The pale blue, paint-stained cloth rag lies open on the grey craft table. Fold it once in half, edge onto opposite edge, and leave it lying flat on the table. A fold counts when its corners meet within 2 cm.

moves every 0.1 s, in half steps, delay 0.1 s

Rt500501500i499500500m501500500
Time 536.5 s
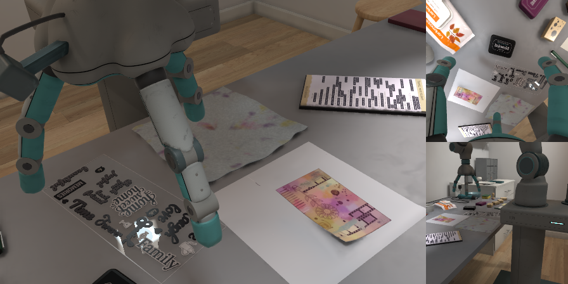C535 R478562333500600500443500582185t500394679i591553679m409553679e467439426

R502500503500498500500t500512500i490494500m510494500
R504500509500492500500
R506500520500484500500t500510499i491495499m509495499
R510500529500476500500t500507499i491495499m509495499
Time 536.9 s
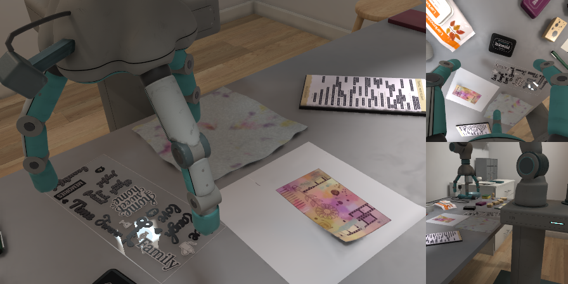C535 R479562336500600500437500578167t500407679i581547679m419547679e467438428

R516500537500466500500t500506500i490494500m510494500
R519500548500458500500t500506500i490494500m510494500
R521500556500454500500t500506500i489494500m511494500
R524502559502450499500t500507500i490494500m510494500
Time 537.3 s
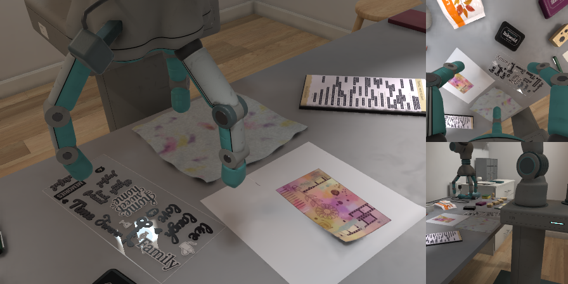C535 R483562346500600499417500555142t500415679i568539679m432539679e467435436

R524502563502446499500t500508500i490494500m510494500
R525502565500446500500t500509500i489494500m510494500
R524504563500446500500t500509500i490494500m510494500
R524506563503444501500t500509500i490494500m510494500
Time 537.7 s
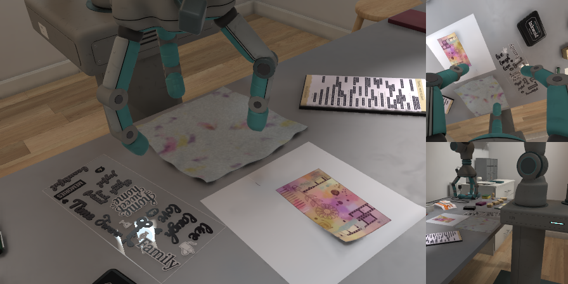C535 R488563360500600499401500516115t500426679i555532679m444532679e465432446

R524508563502444499500t500509500i490494500m510494500
R524510563502444499500t500509500i490494500m510494500
R524512563502444499500t500512500i490494500m510494500
R524514563502444499500t500512500i489494500m511494500
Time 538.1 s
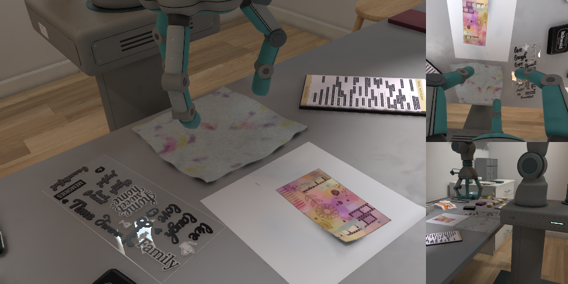C535 R494565375500600499404500472089t500438679i544525679m456525679e462431455

R524516563502444499500t500512500i489494500m511494500
R524518563502444499500t500512500i489494500m511494500
R525522561502444499500t500512500i489494500m511494500
R524524559502444499500t500512500i489494500m511494500
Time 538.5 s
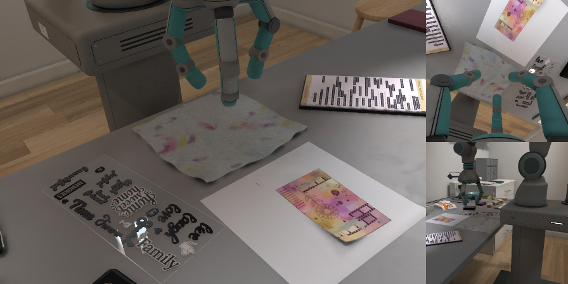C535 R499570389500600500426499433058t500454679i530518679m469518679e460430461

R523526557502444499500t500512500i490494500m510494500
R521528558502446499500t500512500i495497500m505497500
R520528557502448499500t500512500i497498500m503498500
R519528552502448499500t500501500i497498499m503498499
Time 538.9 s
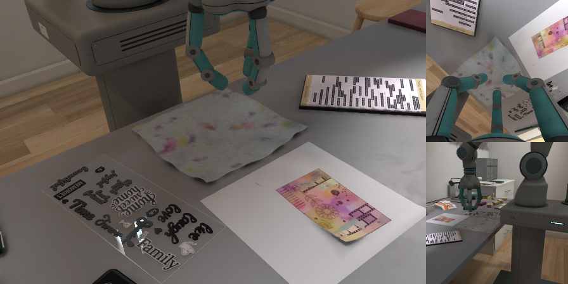C535 R504576402499600500460499408035t500470679i522513679m478513679e458431463

R520528547502452499500t500507497i488493494m512493494
R519526545502456499500t500505500i499500500m501500500
R516522540501462497500t500508497i493496496m507496496
R512520535501466497500t500512494i487493492m513493492
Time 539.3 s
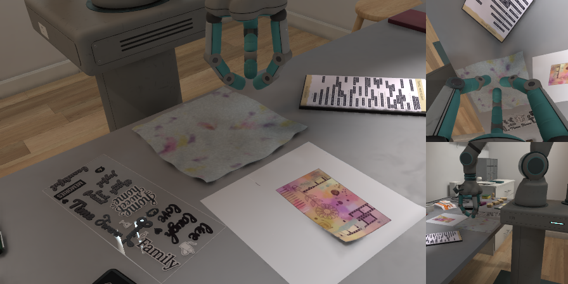C535 R508582412500600499494499400021t500476678i516509677m484510677e459431463

R510518529502472499500t500500501i505503502m495502502
R509514523502478499500
R507510517502484499500
R505506511502488499500
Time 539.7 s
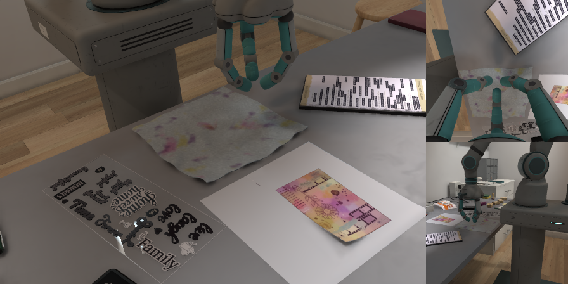C535 R510585417500600500513500401026t500477678i519511678m480511678e460432463

R502502506
hold
R500500500500500500500
hold
hold
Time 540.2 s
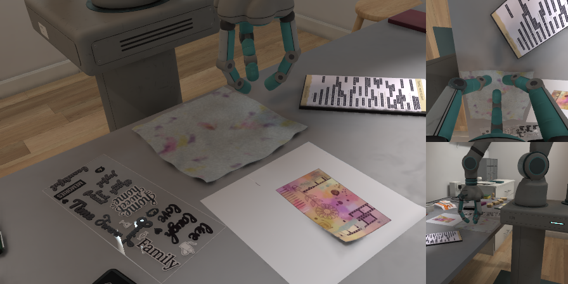C535 R510586418500600500515500401028t500476679i521512679m479512679e460432463

R501506502
R503516505
R505526507
R505532507
R502532503
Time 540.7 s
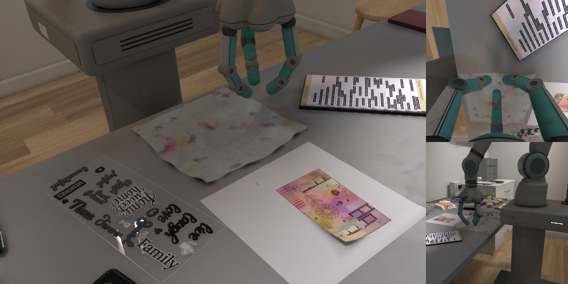C535 R511590419500600500515500401028t500476679i521512679m479512679e465433461

R501530502
R500524500
R500516500
R500508500m500501500
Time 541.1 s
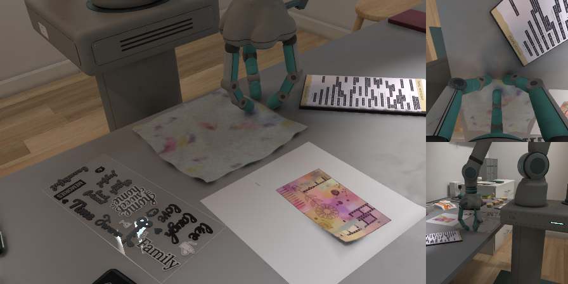C535 R511596419500600500515500401028t500476679i521512678m479511678e470434458

hold
Rt500499501
Rm499502501
Rt500500501
Rt500504501i497498501m503499501
R501508502
Rt500505500i496497500m503498500
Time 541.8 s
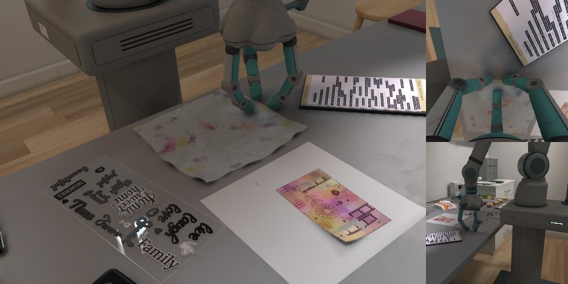C535 R512596420500600500515500401025t500478679i519512679m481511679e470434458

R501508504t500506500i496497500m504498500
R501508504i496497500
R502508503t500505500i496497500m503498501
R502508503t500505500i496497500m503498501
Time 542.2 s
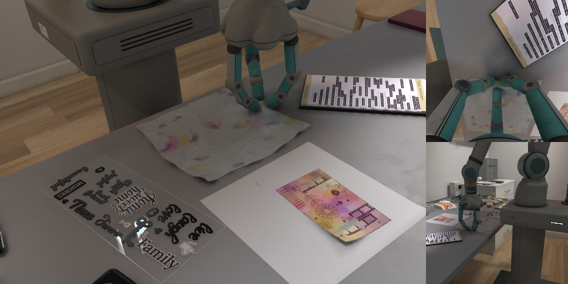C535 R512596420500600500515500401012t500485679i514509679m485508678e470434458

R502508503t500505500i497497500m503498500
Rt500504500i497497500m504498500
R501508502t500504500i497497500m504498500
R499508503t500505500i496497500
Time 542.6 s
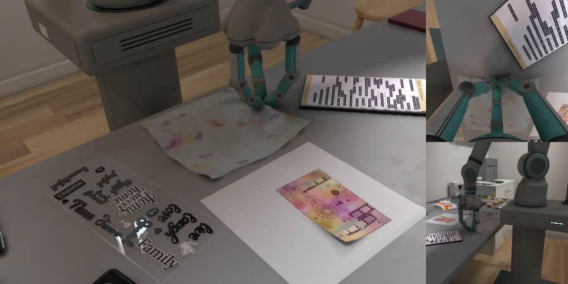C535 R513596420500600500515500401003t500490679i510507679m489506679e471435459

Rt500501500i498498500m500501500
R499510503t500513492i484489489m516491489
Rt500524484i471482476m530483477
Rt500532477i463477465m538478466
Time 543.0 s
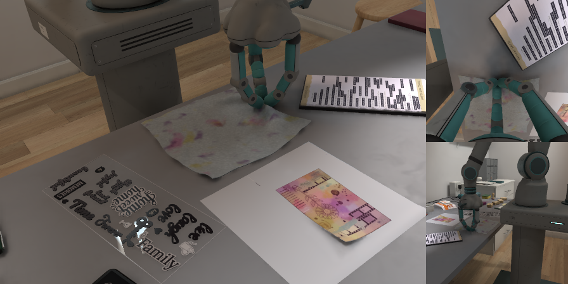C535 R513596421500600500515500401000t500492679i508507679m491505678e471435459

Rt500531478i464477466m536479468
R496508501502500496500
R496506501509500489500m535480468
R494502499515500483500
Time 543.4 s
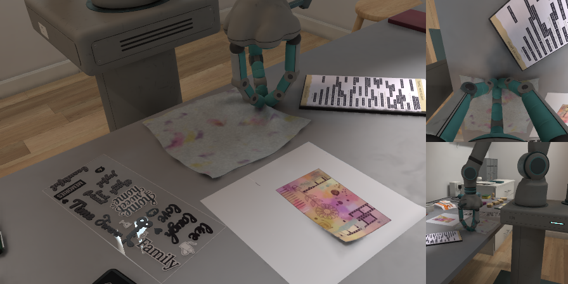C535 R513596421503600502515501401000t500492679i508506679m492505678e470434458

R494500499520500479500
R496498501520500476500
R497494499521500474500
R498492497521500474500
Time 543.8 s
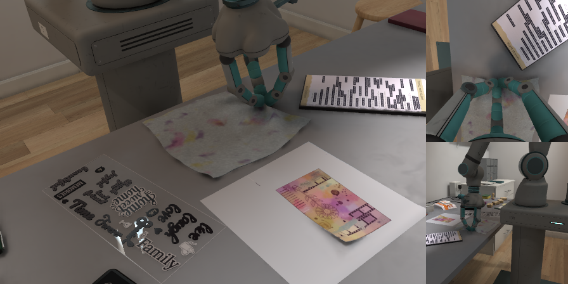C535 R513595421519597515516512402000t500492679i509506679m494503677e468436454

R497492495522500475500
R494494495522500475500
R490494492522500472500
R488494489522500472500
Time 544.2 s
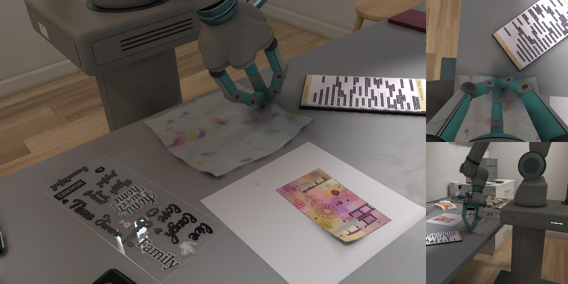C535 R513594421535589529519523405000t500492679i509506679m494504677e468439449

R485494486521500474500
R483494485519500475500
R480496485517500479500
R476496483513500484500
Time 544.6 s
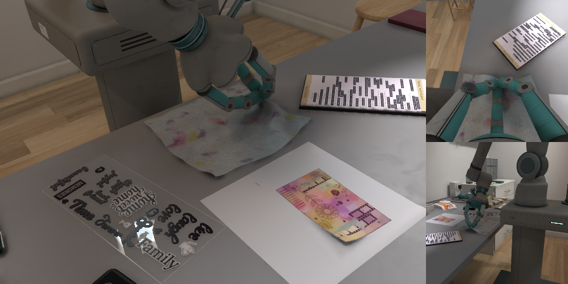C535 R510591418554572543525534410000t500492679i509506679m494504677e466446433

R475496481509498489500
R470496477508500490500
R463496472507500493500
R462498470504500495500
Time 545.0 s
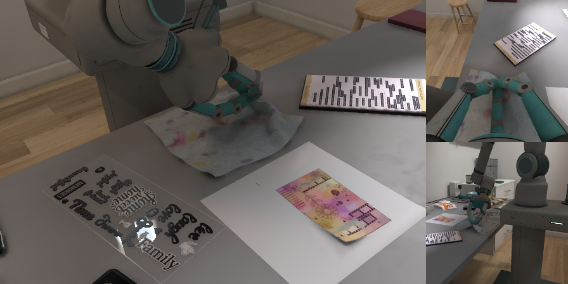C535 R503590413560564548529538412000t500492679i509506679m494504677e463450425

R462498470502500496500
R463498472
R463500472
R467500474498500504500
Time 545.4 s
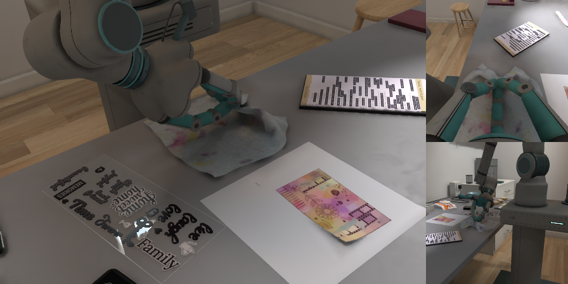C535 R495590406562561549530539413000t500492679i509506679m494504677e459453420

R470500477
R476500480498500504500
R484500487498498504500
R493498493
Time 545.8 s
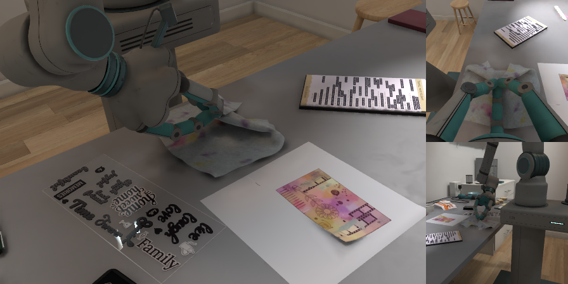C535 R489590401560564548529539412000t500492679i509506679m494504677e457453419

R498500497
hold
hold
hold
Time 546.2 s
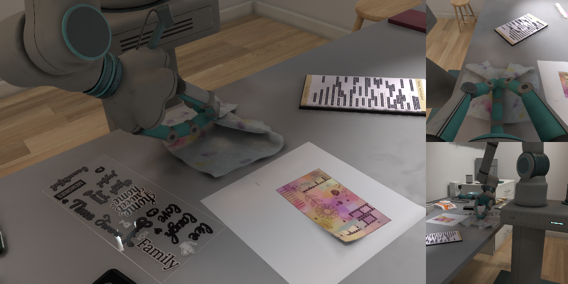C535 R488590401560564548529538412000t500492679i509506679m494504677e457453419

hold
hold
hold
hold
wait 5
